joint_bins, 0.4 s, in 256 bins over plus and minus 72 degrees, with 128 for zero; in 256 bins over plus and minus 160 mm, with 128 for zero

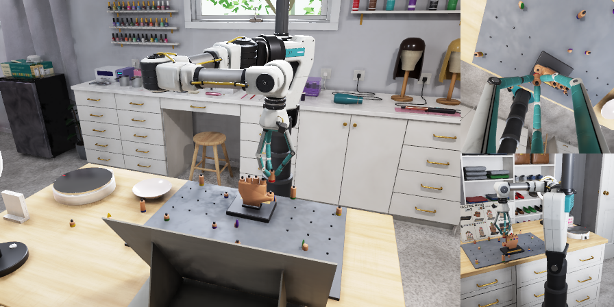R joints 83 72 -82 114 -92 92 -2, 412 -302 154, -1 0 -100, -72 -69 0, 15, tips 0 -15 198, 11 7 198, -12 7 199. Torso joints 443. Base. Camera 1187 -799 611, -83 39 -40, 42 91 -1

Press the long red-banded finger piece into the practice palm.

126 127 127 127 126 126 127 1 128 128 128 128 128 128 128 128 128 128 128 128 128
